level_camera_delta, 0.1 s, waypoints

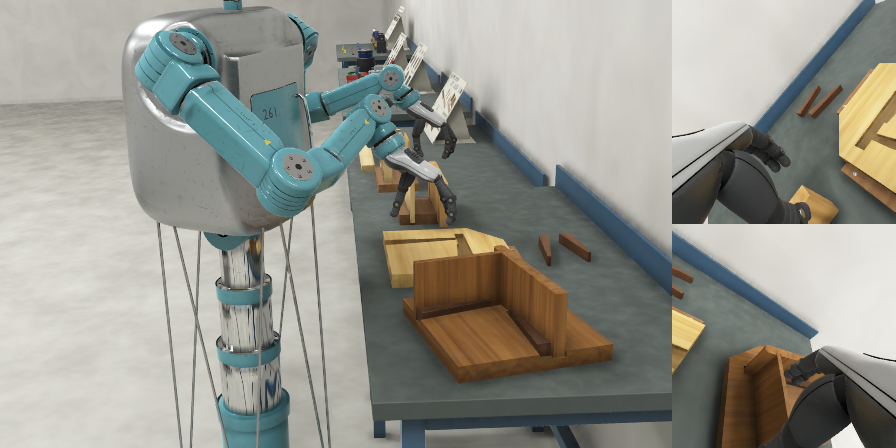R 155 470 1539, 0 100 0, 91 0 -41, 96, tips 15 -12 123, 21 106 124, 4 106 125. L 233 465 2062, 0 100 0, -98 0 19, 49, tips 16 -19 124, 21 -81 126, 4 -86 125. Base. Camera 679, -1 30 95, 100 4 0

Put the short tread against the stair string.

R500500500 L516523570500495499518t500513500i500493500m500498501
